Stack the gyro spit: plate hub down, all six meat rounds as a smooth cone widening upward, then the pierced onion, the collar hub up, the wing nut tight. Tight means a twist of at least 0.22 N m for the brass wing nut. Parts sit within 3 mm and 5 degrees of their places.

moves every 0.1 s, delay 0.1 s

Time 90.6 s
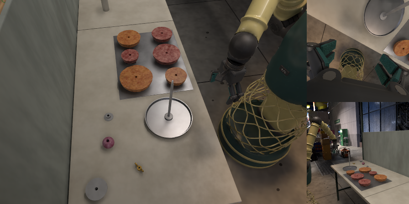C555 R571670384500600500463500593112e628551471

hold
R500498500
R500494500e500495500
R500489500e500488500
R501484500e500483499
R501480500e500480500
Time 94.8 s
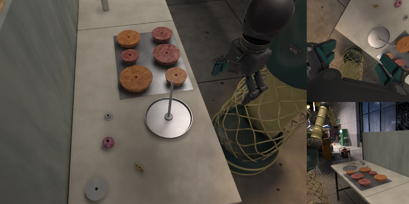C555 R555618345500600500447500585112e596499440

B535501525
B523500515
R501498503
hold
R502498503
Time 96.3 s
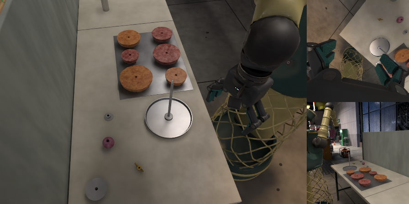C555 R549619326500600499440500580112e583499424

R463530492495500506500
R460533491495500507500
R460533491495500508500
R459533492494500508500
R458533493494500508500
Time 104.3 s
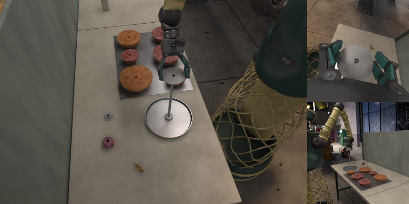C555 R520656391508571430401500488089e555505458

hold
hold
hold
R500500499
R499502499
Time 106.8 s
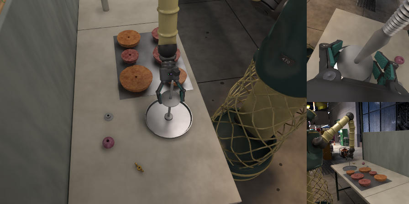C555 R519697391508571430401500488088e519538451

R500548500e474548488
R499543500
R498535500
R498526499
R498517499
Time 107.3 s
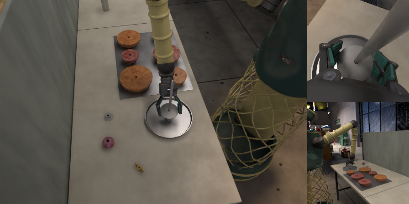C555 R519722391509571430401500488088e505563444

R498508499
hold
hold
hold
R500499500500500500500
hold
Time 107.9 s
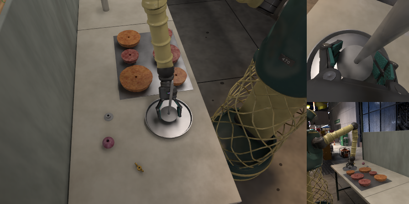C555 R519728391508571430401500488088e503568443

hold
hold
R500499500
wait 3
R500500500500500500524
hold
hold
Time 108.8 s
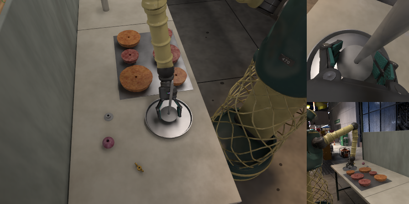C555 R519728391508571430401500489090e503568443

hold
R501498502
R499492510
R497485519
R496479530
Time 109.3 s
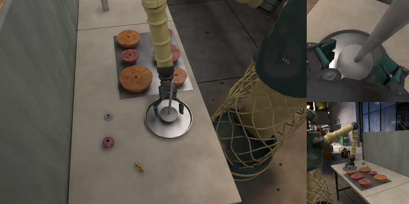C555 R519727392508571430401500489112e503566444

R495475534
R497469527
R498463517
R500454508500499500500
R500448502
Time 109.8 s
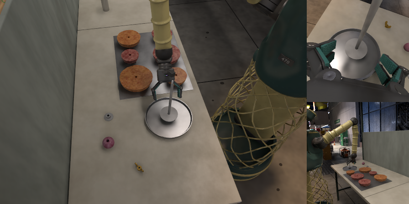C555 R517711407508571430401500489112e510551457

R500447499
R500447499
R500445498500500500500
R501445497e549453500
R500444497e552456498
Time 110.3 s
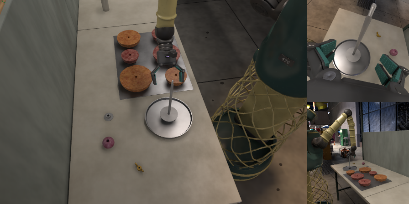C555 R516682408508571430401500488112e531523459

R500445498e552460495
R501450499e549466493
R501458498e543474494
R500470499e531483496
R499480500e520489497
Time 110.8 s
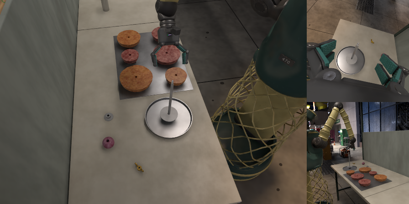C555 R517655407508571430401500489112e558503457

R499490499
hold
hold
R500500500
B499500500
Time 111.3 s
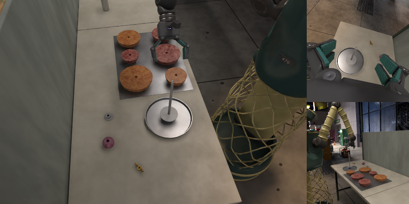C555 R516649407508571430401500488112e563500456

B493500498
B482500494
B470500489
B459501483
B450501479
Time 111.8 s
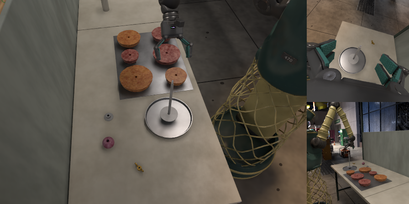C555 R522650412508571430401500488112e570500461

B443502479
R501499500 B439502479
B437502480
B436502481
B439502482
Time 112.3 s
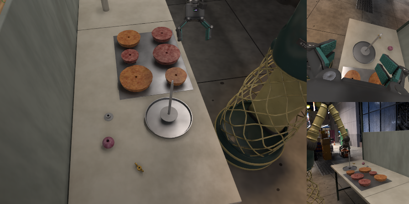C555 R547649441503571429400500496112e597500486

B445502484
B454502487
B462501491
B474501496
B486501497
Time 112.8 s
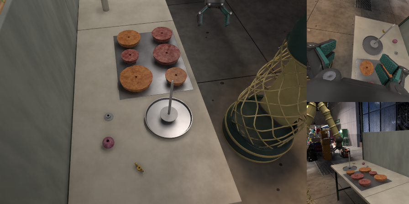C555 R570649465499570429400500502112e623500507

hold
hold
hold
hold
hold
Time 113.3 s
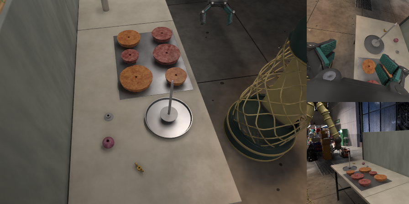C555 R573649467499571429400500502112e627500509

hold
R498501500500500500460 B500500500
R492506503502500503460
R484512508503501506460
R474519512505501508460
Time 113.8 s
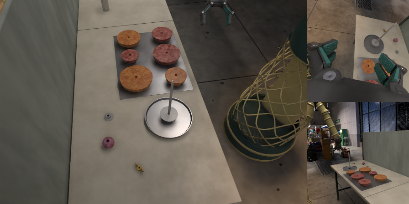C555 R572650467497571430400498502098e625501509

R465524516507501511480
R463526519507502512500
R463527521508502513500e474517517
R461526521508502514500e474518517
R459525521508502514500e474520512
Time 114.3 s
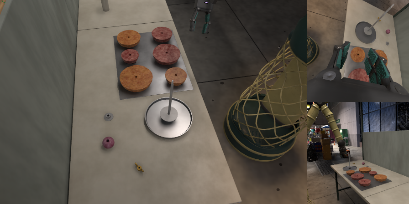C555 R554663477481577439402478503054e612509513

R460527520508502513500e473522505
R461528518508502514500e471523494
R461528517508502514500
R460526516508502514500
R459526516508502514500
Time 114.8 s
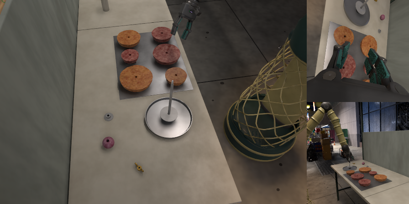C555 R532678487461577450411455500054e597521513

R460526516508502514500
R461526516508502514500
R460527516508503514500
R459527517508503514500
R458528517508502514500
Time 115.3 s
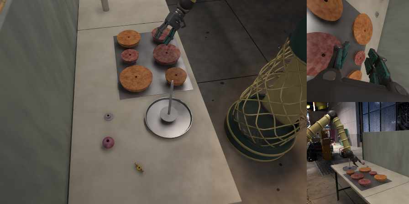C555 R510693496441572463424435495054e581540494

R459529517508502513500
R461531516507502512500
R463533513506502511500
R466535510505501509500
R473533505503501507500
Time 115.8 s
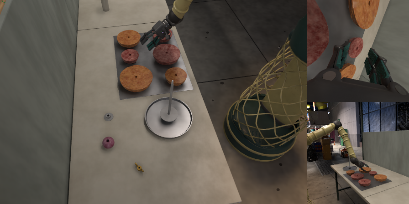C555 R488710505426561474440421487054e568567482

R479530502502501505500
R486522501502501503500
R492515501
R497507500
R499501499500500501500
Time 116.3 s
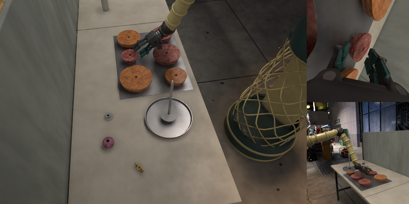C555 R477725507421557477445418484054e563586480

hold
hold
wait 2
R501499500
hold
hold
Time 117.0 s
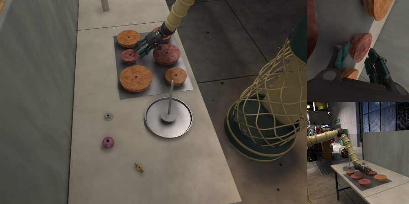C555 R477725507421556477446417484054e563587480

hold
R497504498
R493509497
R490509498
R489505498
R490501497
